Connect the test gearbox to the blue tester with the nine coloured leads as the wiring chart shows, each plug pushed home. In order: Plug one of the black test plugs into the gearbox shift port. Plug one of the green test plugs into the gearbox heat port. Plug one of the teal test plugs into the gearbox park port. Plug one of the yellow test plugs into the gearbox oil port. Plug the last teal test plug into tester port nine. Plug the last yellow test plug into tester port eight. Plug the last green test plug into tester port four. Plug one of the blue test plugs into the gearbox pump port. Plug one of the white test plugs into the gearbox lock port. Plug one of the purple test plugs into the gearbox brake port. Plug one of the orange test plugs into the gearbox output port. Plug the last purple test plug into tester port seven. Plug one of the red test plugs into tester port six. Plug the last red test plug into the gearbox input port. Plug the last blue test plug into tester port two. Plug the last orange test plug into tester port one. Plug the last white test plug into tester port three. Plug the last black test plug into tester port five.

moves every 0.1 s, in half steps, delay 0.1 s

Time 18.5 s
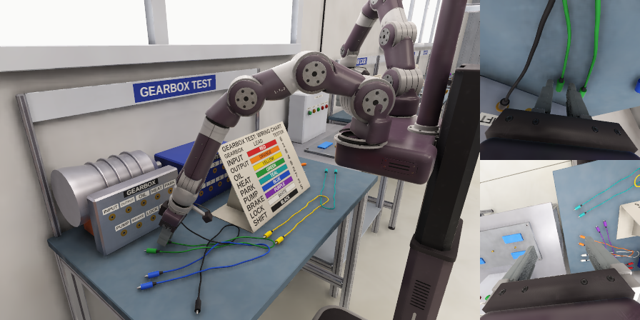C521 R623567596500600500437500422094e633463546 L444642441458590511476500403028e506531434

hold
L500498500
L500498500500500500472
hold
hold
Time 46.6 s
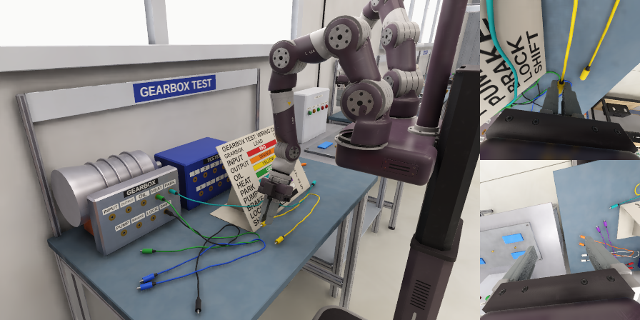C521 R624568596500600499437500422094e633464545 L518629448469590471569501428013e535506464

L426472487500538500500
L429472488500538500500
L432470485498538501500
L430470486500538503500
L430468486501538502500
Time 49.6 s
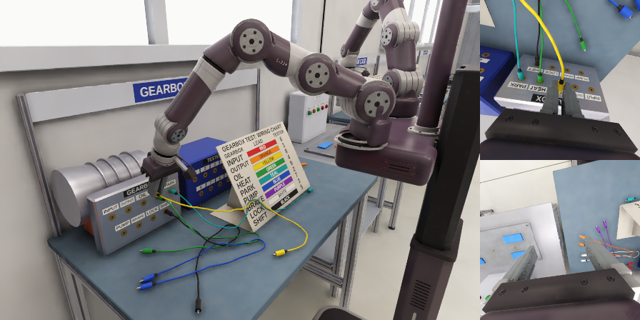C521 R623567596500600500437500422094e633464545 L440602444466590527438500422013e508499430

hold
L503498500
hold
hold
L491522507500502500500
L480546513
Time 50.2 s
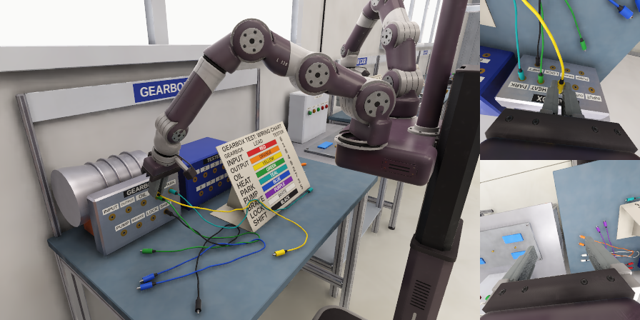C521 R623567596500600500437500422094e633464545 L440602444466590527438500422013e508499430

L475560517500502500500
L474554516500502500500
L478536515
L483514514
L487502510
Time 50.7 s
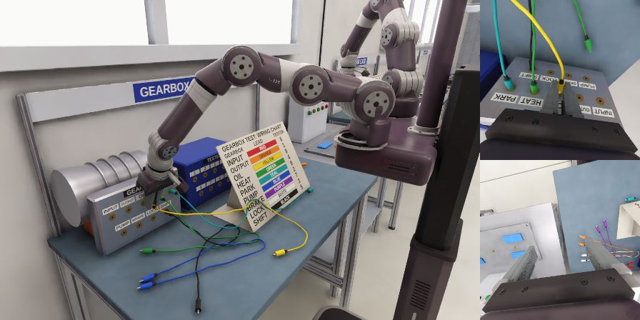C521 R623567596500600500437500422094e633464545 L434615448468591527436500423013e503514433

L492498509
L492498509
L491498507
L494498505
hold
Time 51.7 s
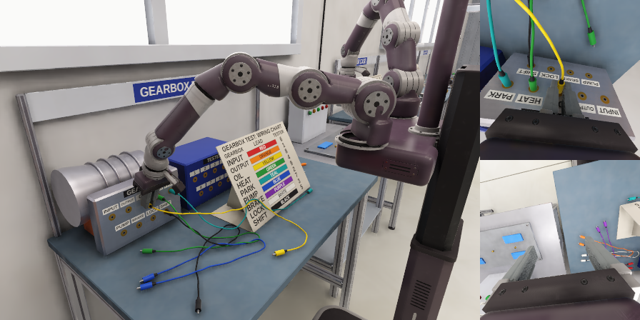C521 R624567595500600500437500422094e633464545 L431615451468591527436500423013e502517434

L484498512
L484498512501500504500
L487498510
hold
hold
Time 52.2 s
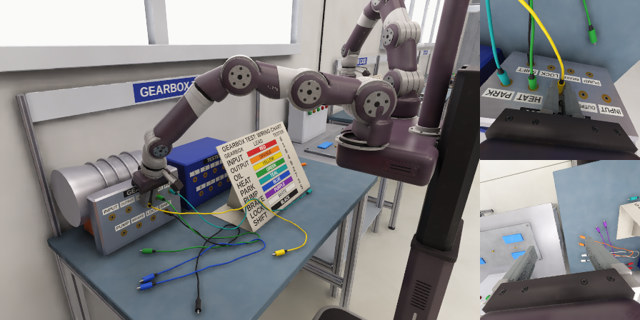C521 R624567595500600500437500422094e633464545 L430615451469591526436500423013e502518435

hold
L497496502
L505496496
L506496495
L506496495500500500513
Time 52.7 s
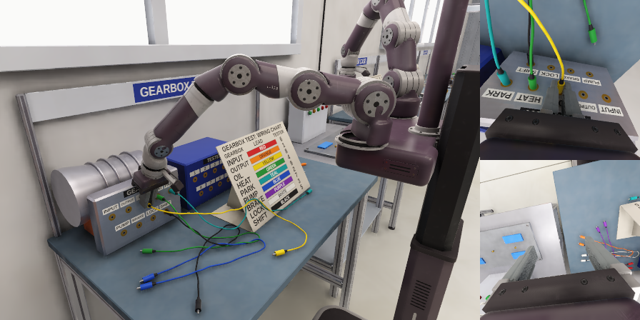C521 R623567596500600500437500422094e633464545 L430615451468591527436500423013e502517435

hold
hold
hold
hold
hold
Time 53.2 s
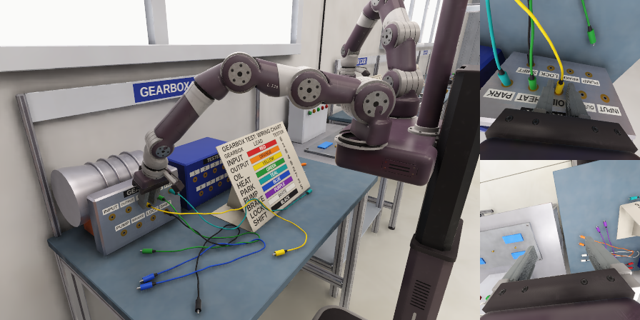C521 R624567596500600500437500422094e633464545 L431614451468591527436500423026e502517434

hold
L503498500
hold
L504494499
L509474493
L517452486501500502504
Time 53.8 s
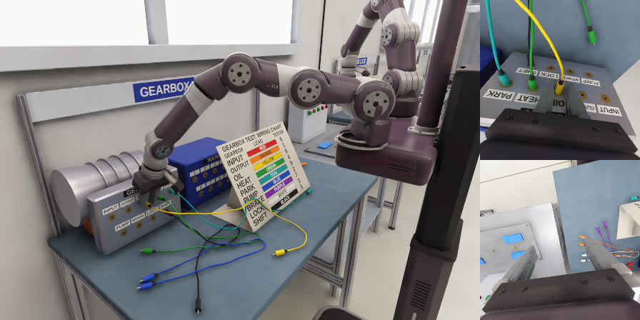C521 R623567596500600500437500422094e633464545 L431614451468591527436500423026e503515434

L522440483
L523446484
L515466490
hold
hold
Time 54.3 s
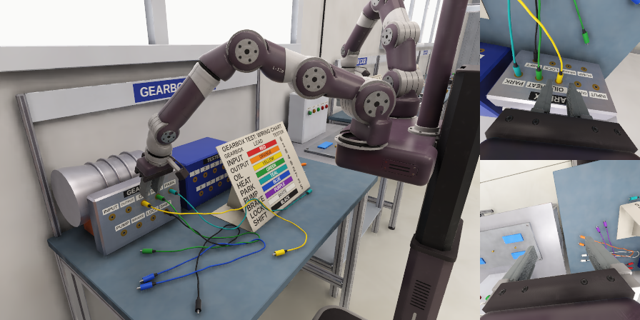C521 R624567596500600500437500422094e633464545 L435603447467591527436500423030e506504432

L500498500
hold
hold
hold
hold
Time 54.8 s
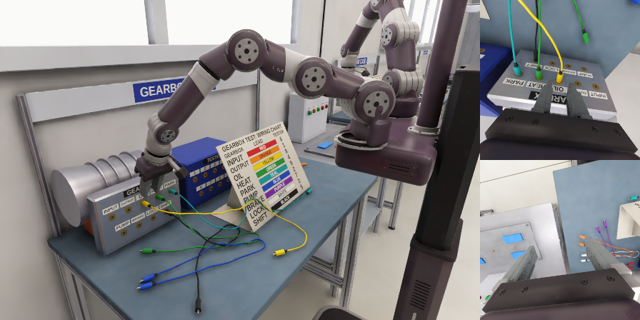C521 R623567596500600500437500422094e633464545 L435603447467591527436500423030e506504432

hold
L504496502498504501500
L508496507498508504500
L513494510498512507500
L520494512496518508500
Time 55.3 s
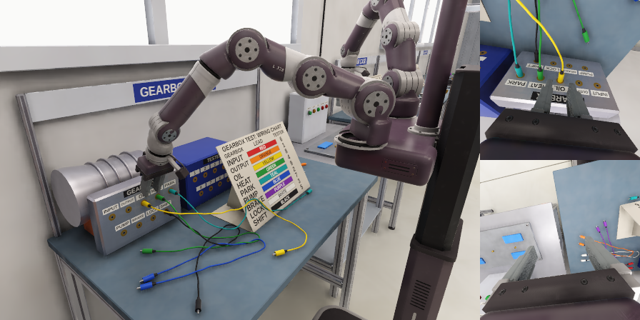C521 R623567596500600500437500422094e633464545 L436603448466590528432497426030e507503433

L524492514493524511500
L531492513490526513500
L539494510486528514500
L547496504480532513500
L557498498476534512500
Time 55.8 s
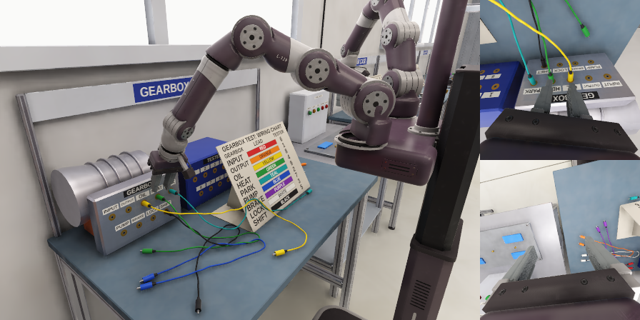C521 R623567596500600500437500422094e633464545 L444601451463589526418482446030e510496435

L568500492473536508500
L577504485468536505500
L589506477464538500500
L600508471464538493500
L610508468464538487500
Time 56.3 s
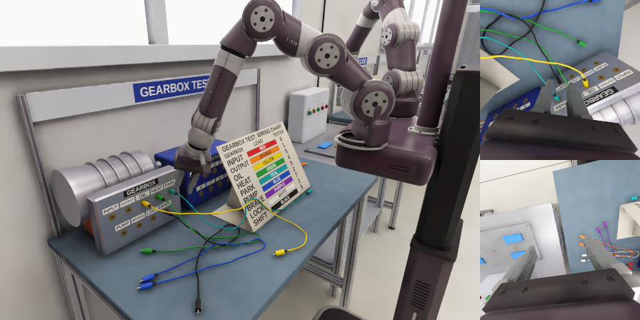C521 R623567596500600500437500422094e633464545 L464602447466593512407469483030e517487437

L616508466465538485500
L621506465467538481500
L618504465471536477500e518476506
L612504470477534475500e519484505
Re500502497 L604502473480530475500e521486507
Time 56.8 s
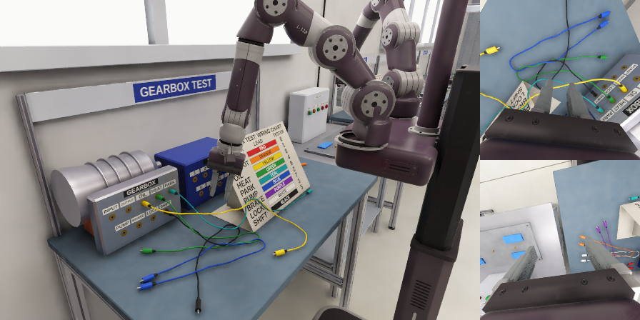C521 R623568596500600500437500422094e633464545 L492603438483598495403484520030e524479439

Re500498500 L589500477484524477500e517488505
L566498483489518483500
L545500489493512488500
L523500494497506492500
hold
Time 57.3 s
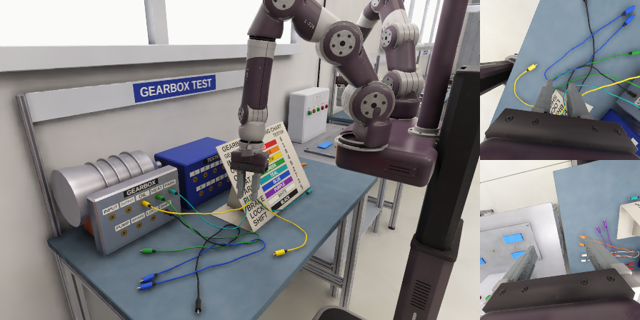C521 R624568596500600500437500422094e633464545 L507602435495599487407500535030e527477440

L503500498
hold
hold
L527512534507502499500
L553524570515504496500
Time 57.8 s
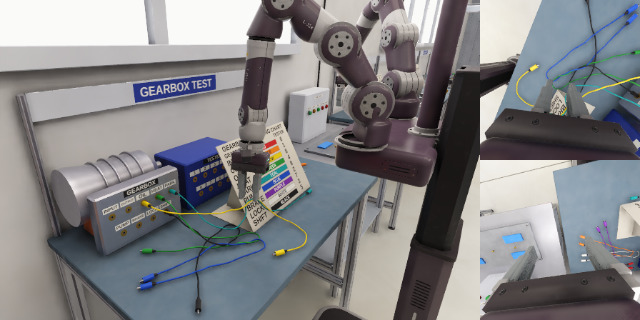C521 R623567596500600500437500422094e633464545 L508603435495599487407500535030e526477440

L566530586518504493500
L569530586518504493497
L570530588519504495497
L569530586521504494500
L569530586521504494500
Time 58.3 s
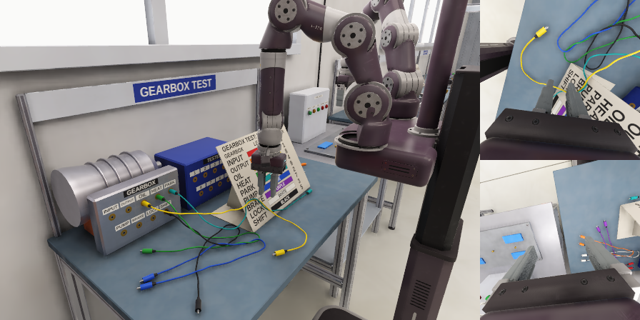C521 R624568596500600500437500422094e633464545 L526611460500600503408499539027e534485454

L566528586521504494500
L567528587521504494500
L567528587521504494500
L567528587521504494500
L569528586519504492497
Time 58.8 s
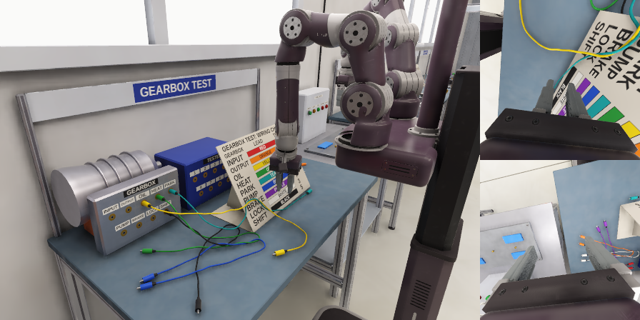C521 R624568596500600500437500422094e633464545 L544619482505598519409497542027e545493467

L567528584519504492500
L566528586521504491500
L567528587521504491500
L567526587521504494500
L567526584521504494500
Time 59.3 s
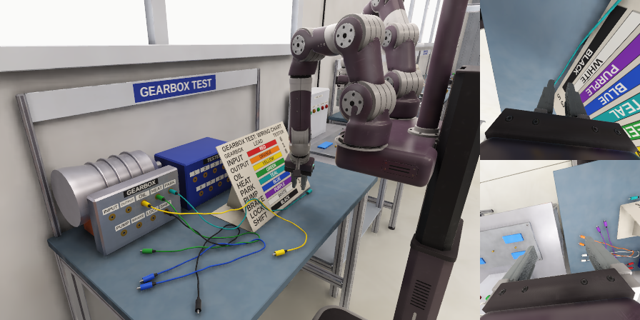C521 R624568596500600500437500422094e633464545 L561627505512594533411496545024e556504481

L561524577519504492500
L539514548
L515502519
hold
hold
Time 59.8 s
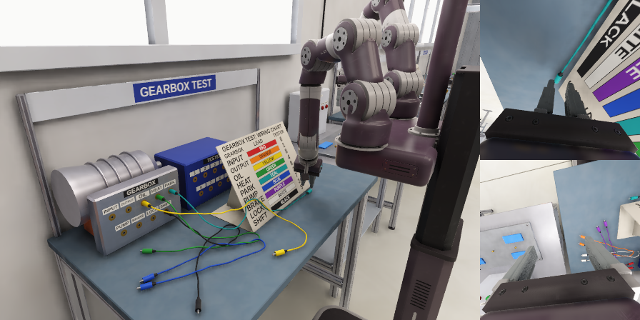C521 R624568596500600500437500422094e633464545 L570631516516590540411495546024e562509487

L500498497502500499500
L502500499
hold
hold
hold
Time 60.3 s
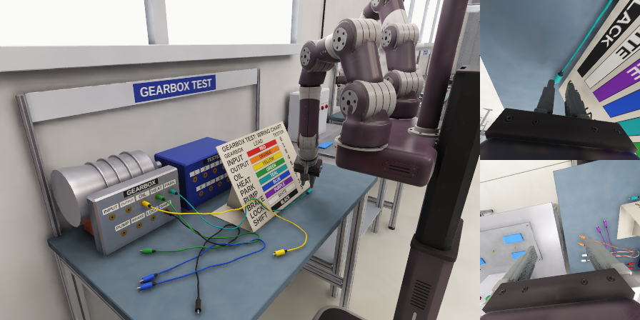C521 R624568596500600499437500422094e633464545 L570631516516590541411495546024e562510487

hold
L499498496
L496498495
hold
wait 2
L514518517
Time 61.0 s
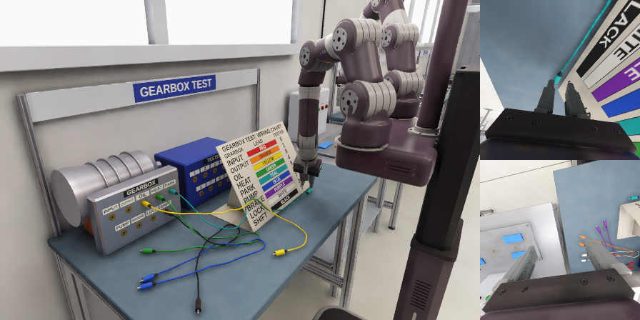C521 R624568596500600500437500422094e633464545 L569631516516590541411495546024e561510487

L523538533501502502500
L518544526
L506536508
L500526497
L501516494
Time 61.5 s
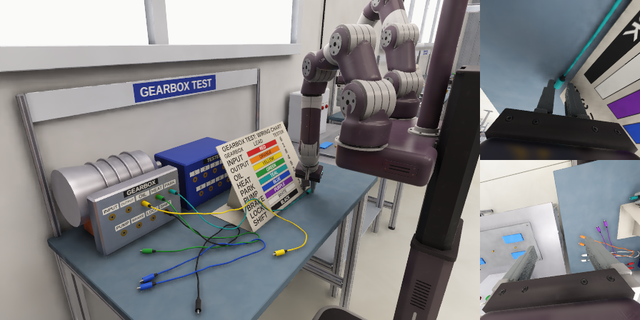C521 R624568596500600500437500422094e633464545 L572640521516590541412495547024e564519492

L500506497
hold
hold
L500500497500500500477
hold
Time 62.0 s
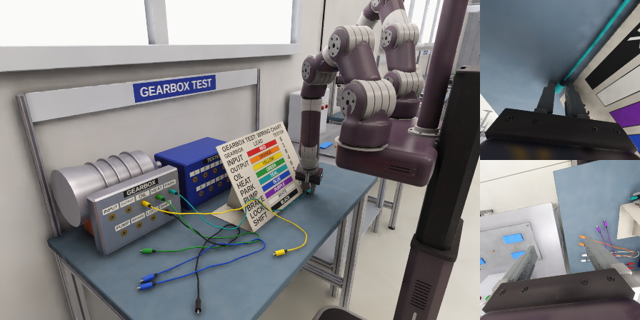C521 R624568596500600499437500422094e633464545 L573641521516590541412494546015e564520492

hold
hold
L500498497
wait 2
L504454489
L504414473502496499500
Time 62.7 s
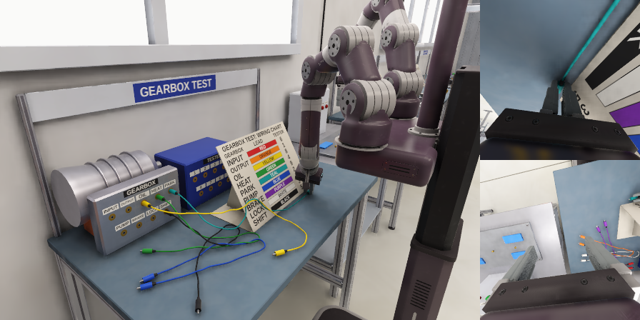C521 R624568596500600500437500422094e633464545 L573641520516590541412495546013e564517491

L481414451500488500500
L452438431499480498500
L434454420499476498500
L427462418499476498500
L426464416497474500500
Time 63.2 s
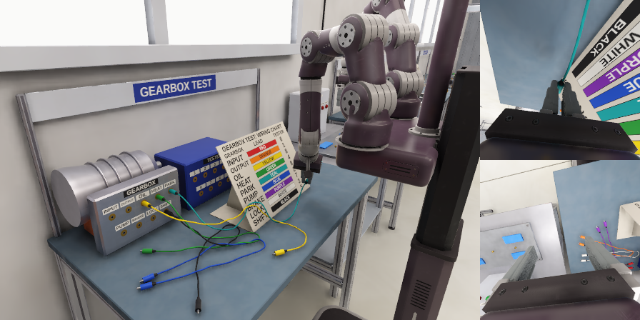C521 R624568596500600499437500422094e633464545 L565623508511590543407495535013e558502480

L426464416497474500500
L427464415498474501500
L427464415498474501500
L427464415497474500500
L426462416497474500500
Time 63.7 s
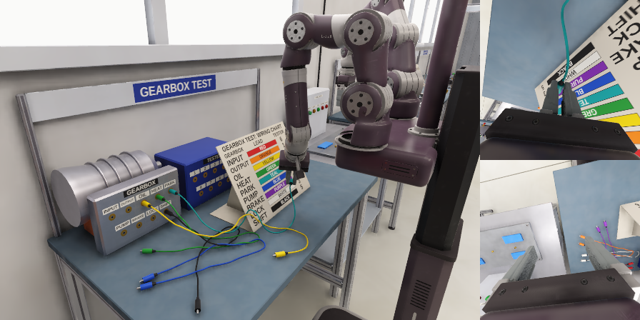C521 R624568596500600499437500422094e633464545 L543613484502590544401496511013e541491456

L426464416497474500500
L426464416497474500500
L424462415499474498500
L426462416499474498500
L426464416497474500500
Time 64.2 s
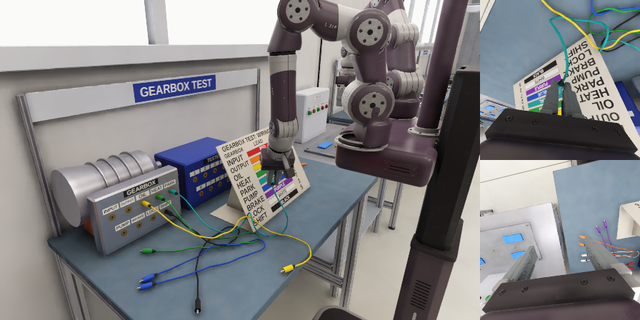C521 R624568596500600499437500422094e633464545 L526604465494590543400497491013e535483439

L424464415497472500500
L426464413497472500500
L427462415499474498500
L427462415499474498500
L427462415499474498500
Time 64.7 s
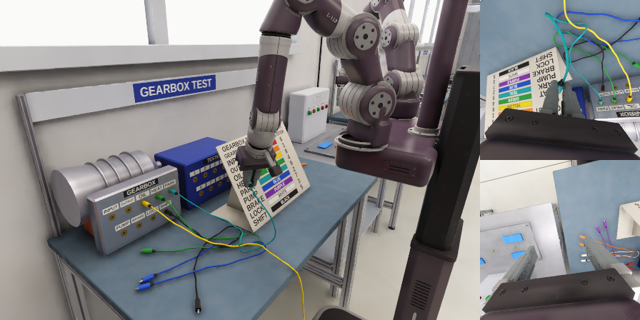C521 R624567596500600500437500422094e633464545 L506595444485591539405498468013e533475424

L427462415499474498500
L424462415499474498500
L426462413498474501500
L426462413498474501500
L428462416499474498500
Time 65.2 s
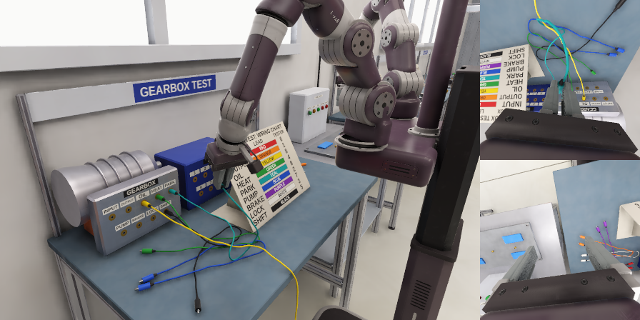C521 R623567596500600500437500422094e633464545 L485584420477591534416500445013e534474413

L435464421499476498500
L457476450500484500500
L484490480
hold
L503498500498500501500
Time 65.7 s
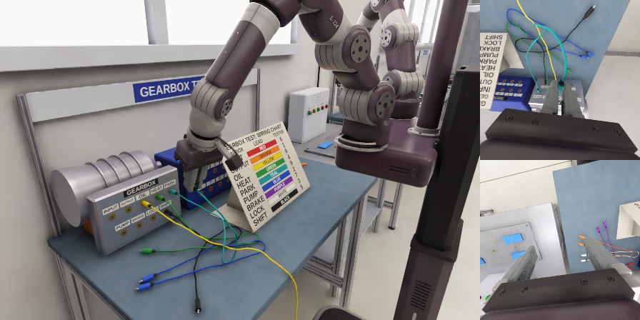C521 R623567595500600500437500422094e633464545 L473579407474591531425501434013e532476410

hold
hold
hold
hold
L503498500
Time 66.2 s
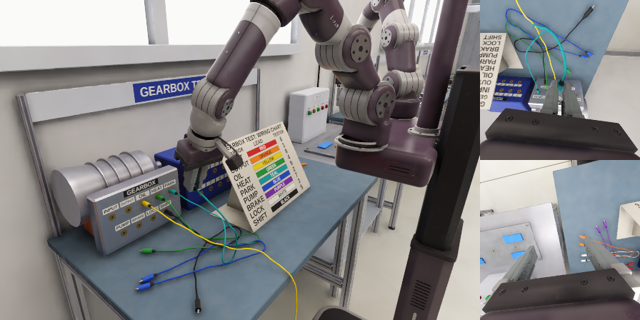C521 R623567596500600500437500422094e633464545 L473579407473591531425500434013e532476410

L504498502
L505498503
hold
hold
hold
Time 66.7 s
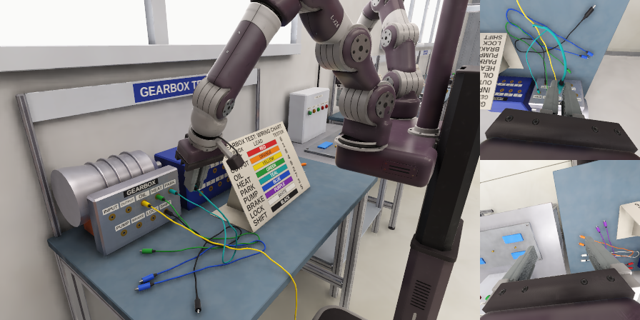C521 R623567596500600500437500422094e633464545 L474579407473591531425500434013e532475410

hold
hold
hold
hold
hold
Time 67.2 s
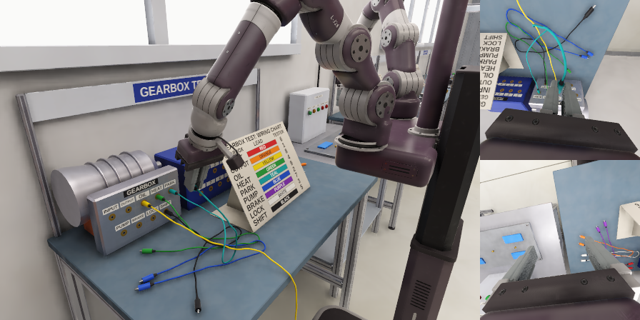C521 R623567596500600500437500422094e633464545 L474579407473591531425500434013e532475410

hold
hold
hold
hold
hold
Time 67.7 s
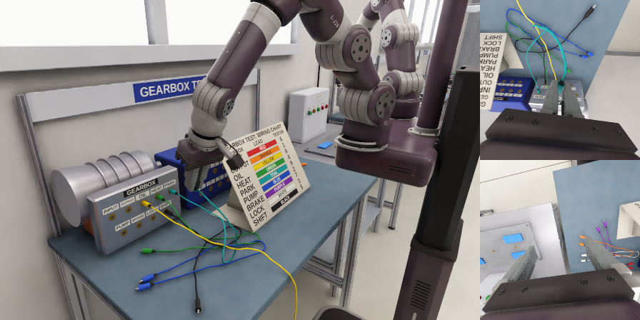C521 R623567596500600500437500422094e633464545 L474579407473591531425500434013e532475410

hold
hold
hold
hold
hold
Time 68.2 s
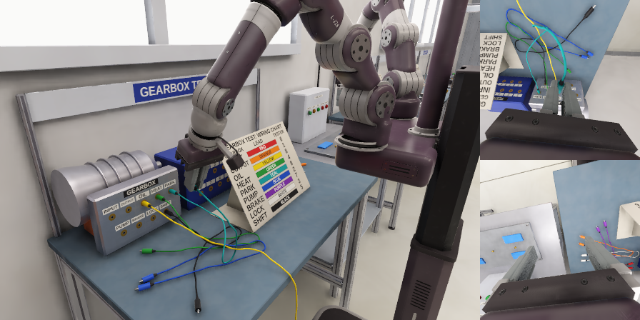C521 R623567596500600500437500422094e633464545 L474579407473591531425500434013e532475410

hold
hold
hold
hold
hold
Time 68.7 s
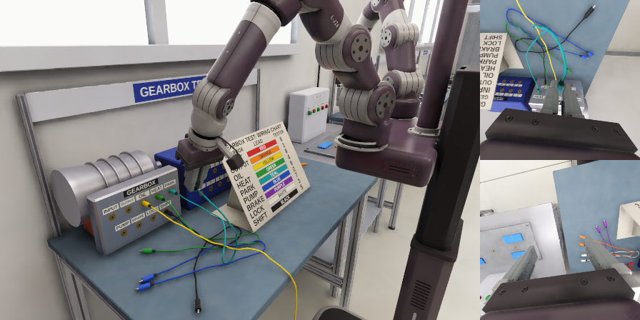C521 R623567596500600500437500422094e633464545 L474579407473591531425500434013e532475410

hold
hold
hold
hold
hold
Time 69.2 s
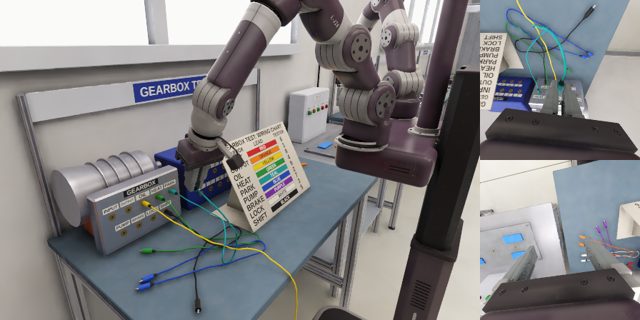C521 R623567596500600500437500422094e633464545 L474579407473591531425500434013e532475410

hold
hold
hold
hold
hold
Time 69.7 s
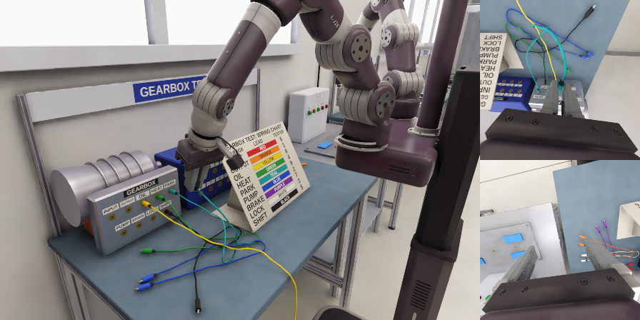C521 R623567596500600500437500422094e633464545 L474579407473591531425500434013e532475410

hold
hold
hold
hold
hold
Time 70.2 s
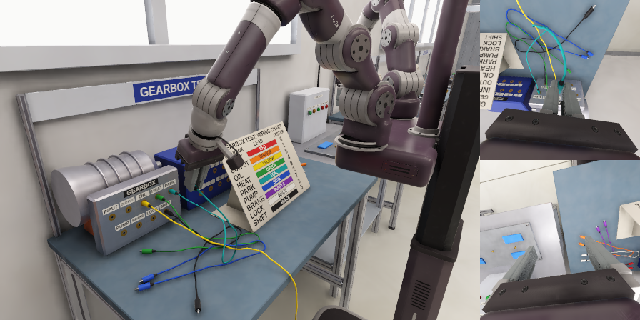C521 R623567596500600500437500422094e633464545 L474579407473591531425500434013e532475410

hold
hold
hold
hold
hold
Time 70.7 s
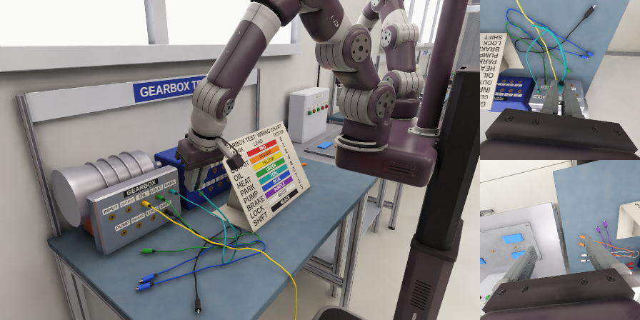C521 R623567596500600500437500422094e633464545 L474579407473591531425500434013e532475410

hold
hold
hold
hold
hold
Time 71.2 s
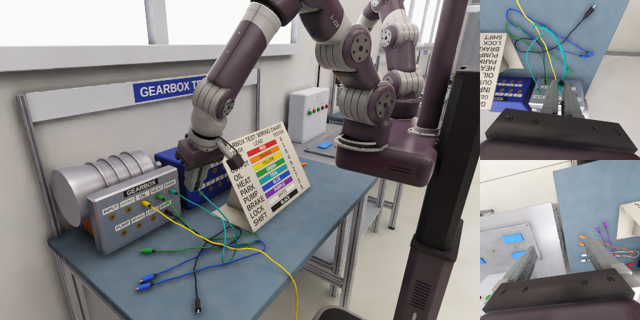C521 R623567596500600500437500422094e633464545 L474579407473591531425500434013e532475410

hold
hold
hold
hold
hold
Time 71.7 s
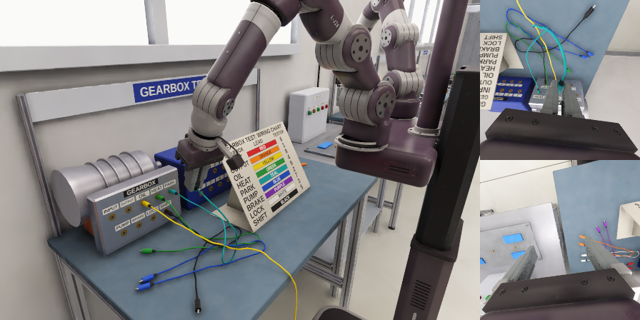C521 R623567596500600500437500422094e633464545 L474579407473591531425500434013e532475410

hold
hold
hold
hold
hold
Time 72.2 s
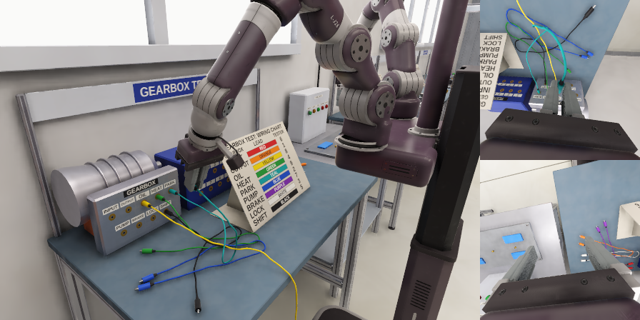C521 R623567596500600500437500422094e633464545 L474579407473591531425500434013e532475410

hold
hold
hold
hold
hold
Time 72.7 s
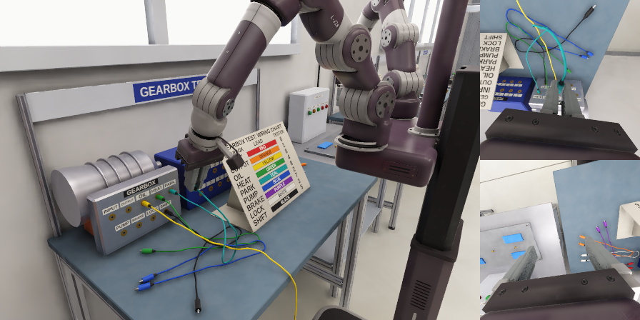C521 R623567596500600500437500422094e633464545 L474579407473591531425500434013e532475410

hold
hold
hold
hold
hold
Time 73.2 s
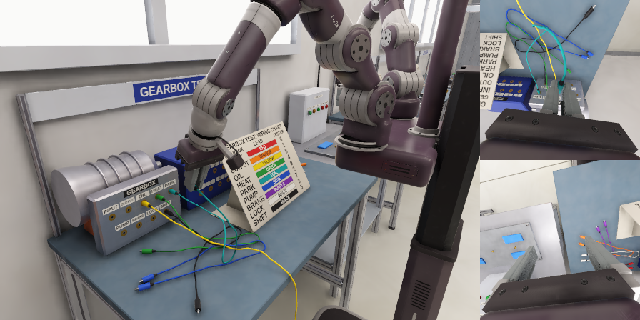C521 R623567596500600500437500422094e633464545 L474579407473591531425500434013e532475410

hold
hold
R504500502502498499500
R507500509506490495500
R513498520514478492500
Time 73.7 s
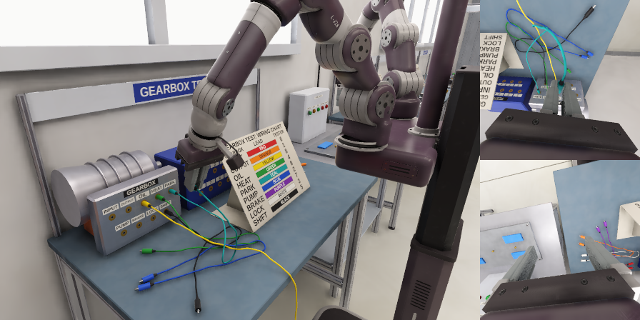C521 R624568596501600501438501421094e633464545 L474579407473591531425500434013e532475410

R516496530520464487500
R514494540526452482500 L502498499
R504488550534440478500
R489482557538428477500
R466476557541414478500
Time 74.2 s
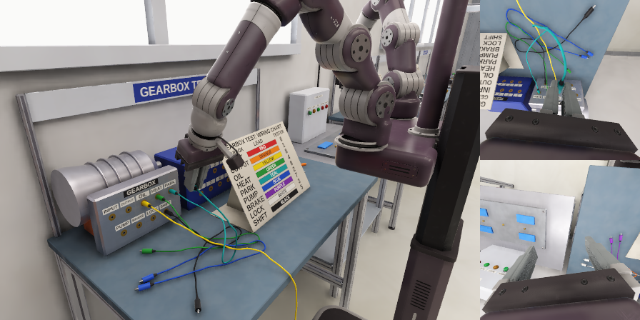C521 R626566606510596525477527407094e632463542 L474579407473591531425500434013e532476410

R439470551542402479500
R409468534539390482500
R378470510538380483500
R344472481537368489500
R295472451537352496500e479510493 Le500498500
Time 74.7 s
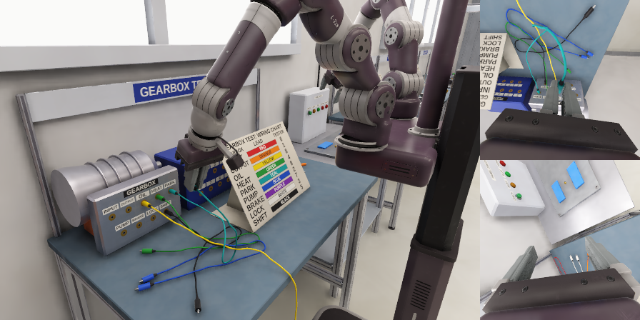C521 R603559615483581556563552443094e629463537 L473579407473591530425500434013e532476410

R240468418538336506500e460522514 Le500496500
R213466374536326513500e435538531 Le499496498
R234472326531322516500e417546538
R296488289524328517500e414556530 Le500498500
R372504275516340513500e413560519
